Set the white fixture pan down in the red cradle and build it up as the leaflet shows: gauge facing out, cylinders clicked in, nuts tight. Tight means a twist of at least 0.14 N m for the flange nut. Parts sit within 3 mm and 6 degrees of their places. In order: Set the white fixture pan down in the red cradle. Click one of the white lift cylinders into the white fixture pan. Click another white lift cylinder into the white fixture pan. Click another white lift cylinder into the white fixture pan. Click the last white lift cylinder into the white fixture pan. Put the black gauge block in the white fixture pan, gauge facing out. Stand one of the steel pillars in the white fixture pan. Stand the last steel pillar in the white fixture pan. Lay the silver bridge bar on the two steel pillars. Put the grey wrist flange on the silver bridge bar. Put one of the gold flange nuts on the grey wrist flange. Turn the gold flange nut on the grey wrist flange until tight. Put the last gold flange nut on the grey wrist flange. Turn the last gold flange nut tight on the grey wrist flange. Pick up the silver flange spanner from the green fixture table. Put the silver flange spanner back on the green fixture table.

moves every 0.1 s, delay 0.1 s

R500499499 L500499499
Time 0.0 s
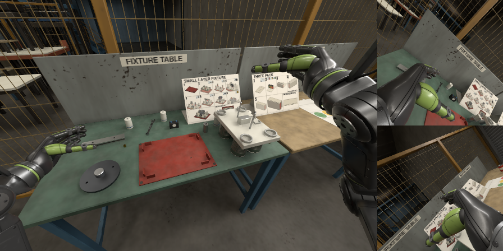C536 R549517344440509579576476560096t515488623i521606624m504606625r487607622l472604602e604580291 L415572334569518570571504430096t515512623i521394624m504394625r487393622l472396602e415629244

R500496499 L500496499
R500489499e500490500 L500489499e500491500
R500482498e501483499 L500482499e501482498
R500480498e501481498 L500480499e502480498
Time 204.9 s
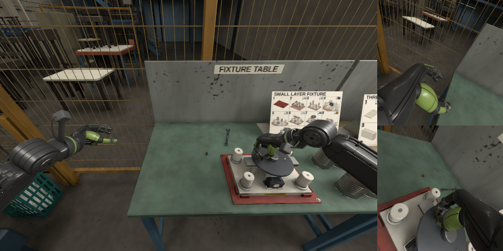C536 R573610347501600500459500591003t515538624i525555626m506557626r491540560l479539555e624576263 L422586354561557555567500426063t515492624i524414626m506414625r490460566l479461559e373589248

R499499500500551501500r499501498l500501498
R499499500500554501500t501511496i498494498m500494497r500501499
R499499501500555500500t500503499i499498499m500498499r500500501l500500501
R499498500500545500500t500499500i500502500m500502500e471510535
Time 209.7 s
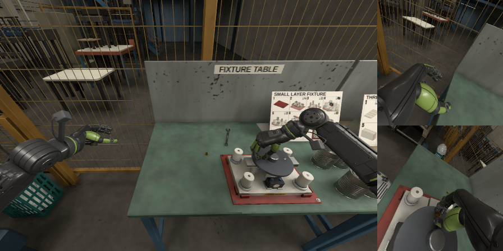C536 R573610347500600500401500515009t515536624i524559626m506561625r490540566l479539560e616578277 L422586354561557555567500426063t515492624i524414626m506414625r490460566l479461559e373590248

R500499498500535499500t500503499i500497499m500498499
R500499497501551500500t500509497i499493499m500496499r500500498l500500498e525493463
R499498498501553500500t502513494i499490497m500493497r500500497
R499498499501550500500t503515494i498491497m500492497l501500497
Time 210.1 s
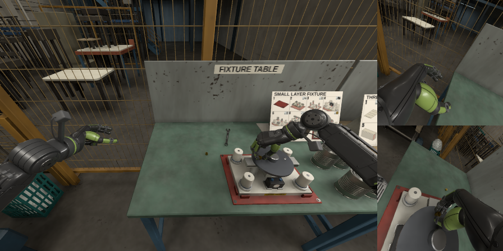C536 R573610347501600500410501543007t514538624i524559625m506560625r490540565l479539559e620577271 L422586353561557555567500426063t515492624i524414626m506414625r490460566l479461559e373589248

R498499500501547501500i498490497m500491497r500500497
R498498500502546501500i498492497r500500497l501501497
R499498500501546500500m499493497r500500497e497507503
R499498500501547500500t502515495r500500497l500500498
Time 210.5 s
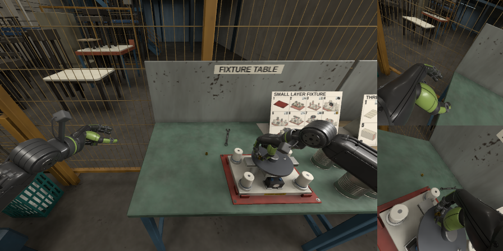C536 R573610347500600500461500592004t515538624i524557625m506558625r490540562l479540556e625574263 L422586354561557555567500426063t515492624i524414626m506414625r490460566l479461559e373590248

R499498500501551500500r500500497l500500498
R499498501500554500500t501510497i499495499m500496499r500500499
R500498502500555500500t500502499i500499500m501499500r500500501l500500501
R500498501501542499500t500499500i500502500m501502500
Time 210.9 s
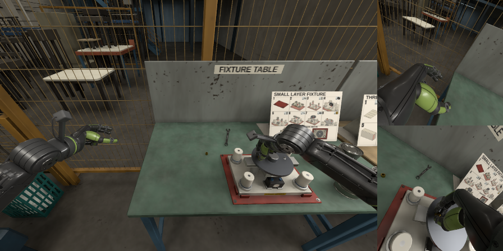C536 R572610347500600500535500594004t515538624i524557625m505557624r491540558l479540553e618581273 L422586354561557555567500426063t515492624i524414626m506414625r490460566l479461559e373590249

R500499500500500499500t500497500i500505500m500504500
R501499499499462499500t501495500i500507500m500507500r500500501
R502499497499447500500t501494499m500506500r500500503l500500502
R502499496500446500500m500504500r500501503l500500503e525479466
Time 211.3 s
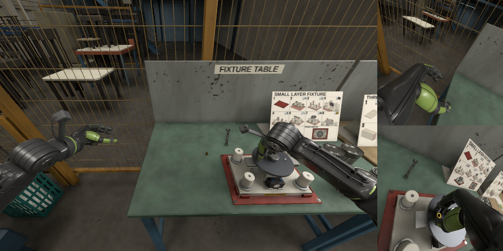C537 R573610347501600500542500591013t515533624i524561625m506562625r491540560l479540555e617582274 L422586353561557555567500426063t515492624i524414626m506414625r490460566l479461559e373589248

R502499498500448500500t500497500m500501500r499501503e520477473
R501498499500452501500t500503501i500497501m500498501r499500504l500499503
R501498500500453501500i500496501m500496501
R501499500500454501500t500505500i499495500m500496500r500500502
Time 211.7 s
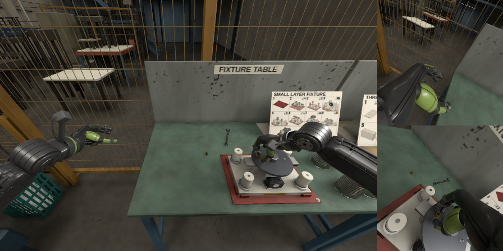C536 R573610347501600499467501595020t515529624i524563625m506565625r490540564l478540558e625574264 L422586354561557555567500426063t515492624i524414626m506414625r490460566l479461559e373590248

R501499500500454501500t500505500i499493500m500494500
R501499499500451500500t500505500i500493500m500494500
R501499499500449500500t500504500i500499499m500495500
R501499499500447500500t500501500i500497499m500498499
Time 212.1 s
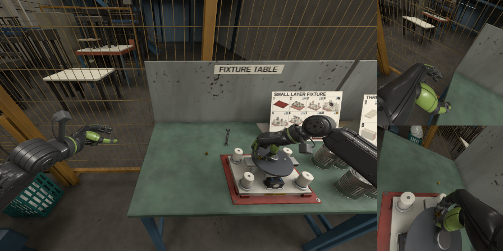C536 R573610347501600500413501550009t515535625i524558627m506559626r490540566l478539559e622576269 L422586354561557555567500426063t515492624i524414626m506414625r490460566l479461559e373590248

R501499499500459500500t500507498i498492498m500496498r500500499l501500499
R500499499500500500500t501513495i498488496m500494496r500500497l501500497
R500499498500538499500t501516494i497488496m500493496
R501498497501550500500i498490496m500494497r500500497l501500497e525492462
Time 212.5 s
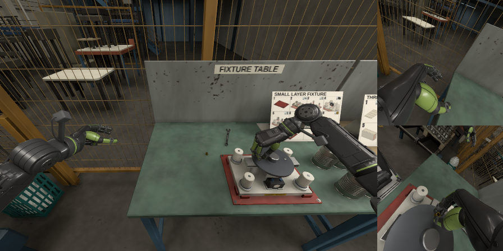C537 R573610347500600500400500508005t515537624i524555626m506557625r490540565l479539558e616578278 L422586353561557555567500426063t515492624i524414626m506414625r490460566l479461559e373589247

R500498498501550500500t502515494m500492497r500500497l501501497
R499498499501548500500t503515494
R499498499501546501500m499490496r500500497l500500498
R499498499501545501500t504515495l500500498
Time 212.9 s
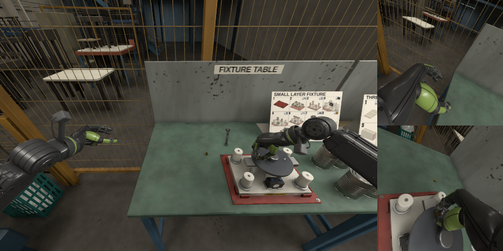C536 R573610347501600499432501573003t514538624i525554626m506558625r490540561l479540554e624574265 L422586354561557555567500426063t515492624i524414626m506414625r490460566l479461559e373590248

R499498500501546500500r500501497e497505504
R499498500501546500500
R499498500501550500500t503516494i496491497m501493497r500501498l500501499
R499498501501549500500
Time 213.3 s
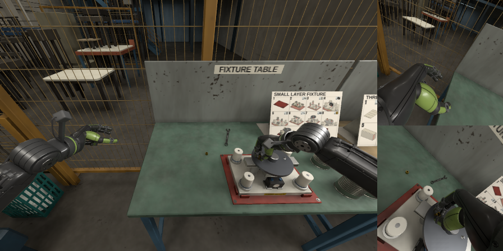C536 R573610347500600500493500600002t515538624i525554626m505556625r490541558l479540553e624576265 L422586354561557555567500426063t515492624i524414626m506414625r490460566l479461559e373590248

R499498500501530500500
R500498500t502516494i497489496r499501499l500501499
hold
hold
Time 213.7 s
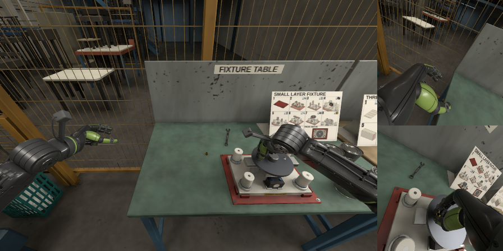C536 R573610347501600501539499592003t516538624i524555626m506556625r490541557l478541552e618580273 L422586354561557555567500426063t515492624i524414626m506414625r490460566l479461559e373590248

R500499500499523501500t502512496i498493497m500495497
R500498501500539501500t500503499i499498499m500499499
R499498500500508500500t500499500i500501500m500501500
R500499499499468500500t500497500i500504500m500504500
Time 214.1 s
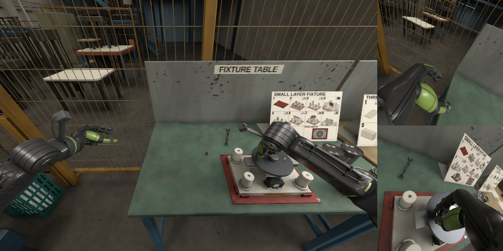C536 R572610347500600500564500577004t515537624i524555626m506556625r490542557l478541551e613583280 L422586354561557555567500426063t515492624i524414626m506414625r490460566l479461559e373590248

R501499497499449500500t501496500i500507500m500505500r500500501l500500501
R501499497500445500500t501492500i501513500m500509500r501498503l501498503
R501499498500448500500t500495500i499508500m500506500r500499506l501498505e520479472
R501499499500451501500t499500500i499501500m501500500r500499508l501498507
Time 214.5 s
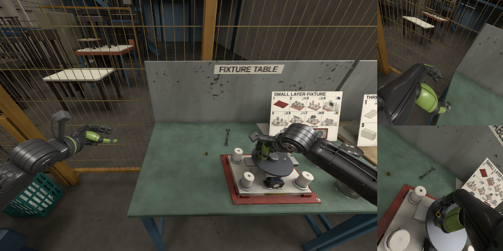C536 R572610347501600499507501600016t515531624i524562626m506563625r490541558l478541552e622578268 L422586354561557555567500426063t515492624i524414626m506414625r490460566l479461559e373589248

R501499500500454501500t499507500i499493499m500495500
R501499499500456501500
R501498499500455501500t500506500i500494500m500495500l500500501
R501499499500453501500t500505500i500495500m500495500
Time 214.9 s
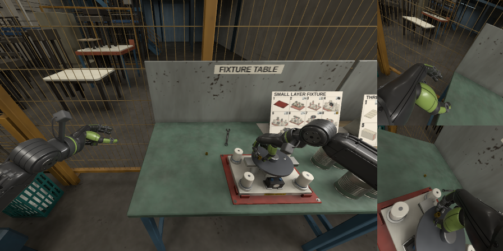C536 R573610347501600499440501580012t515534625i524560625m506561625r490540566l479539559e625574264 L422586354561557555567500426063t515492624i524414626m506414625r490460566l479461559e373590248

R501499499500451500500t500505500i500501500m500499500
R501499499500449500500t501505498i499497498m500497498
R500499499500451500500t501511496i499493498m500495497r500500498l500501498
R499499499500487500500t501516493i498489496m500491496r500500497l501500497e493498512
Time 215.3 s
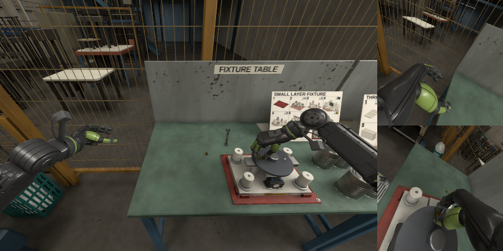C536 R574610347500600500402500519008t515537625i524560626m506560626r490540566l479539559e618577276 L422586354561557555567500426063t515492624i524414626m506414625r490460566l479461559e373590248

R500499498500529499500i498491497l501501497
R500499497501549499500t501517493r500500497l501501497
R500499498501551500500i498491497m499493497r500500497
R500499499501549501500t502516494l500500498
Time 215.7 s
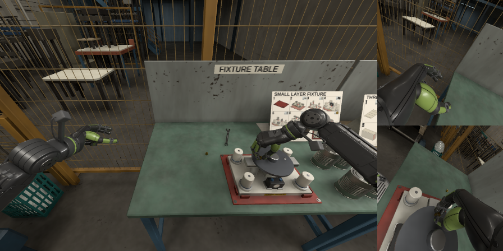C537 R573610347501600500408501539006t515538624i524558625m507558625r490540562l479540556e621576271 L422586353561557555567500426063t515492624i524414626m506414625r490460566l479461559e373589248

R499499499501546501500r500501497l500500498
R499498500501545500500
R499498500500545500500t501515495r500501497l500501498
R499498500501546501500
